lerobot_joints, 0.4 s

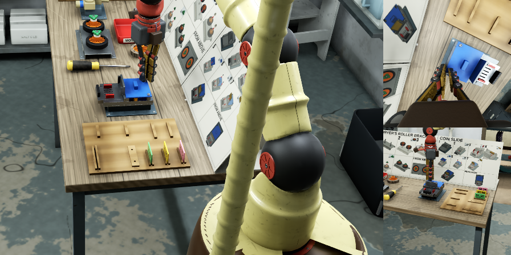R joints 7 42 21 61 -1 56 168, 750 -106 81, 0 0 -100, -12 99 0, 8. Torso joints 254. Base. Camera -655 734 1113, 65 -48 -60, -53 -84 10
{"j1.pos": 6.5, "j2.pos": 42.2, "j3.pos": 21.2, "j4.pos": 61.1, "j5.pos": -1.3, "j6.pos": 55.9, "j7.pos": 167.6, "grip.pos": 6, "t1.pos": 253.6, "forward.pos": 0.0, "left.pos": 0.0, "turn_left.pos": 0.0}

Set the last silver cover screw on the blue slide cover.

{"j1.pos": 6.5, "j2.pos": 42.0, "j3.pos": 21.3, "j4.pos": 61.3, "j5.pos": -1.2, "j6.pos": 55.7, "j7.pos": 167.5, "grip.pos": 17, "t1.pos": 253.5, "forward.pos": 0.0, "left.pos": 0.0, "turn_left.pos": 0.0}
